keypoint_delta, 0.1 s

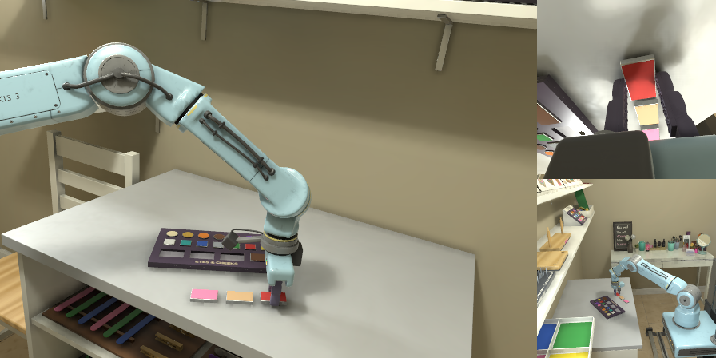R 58 459 674, 0 100 0, 6 0 -100, 29. Camera 478, 4 34 94, 99 -10 0

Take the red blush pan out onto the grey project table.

R499502499500500516502500486
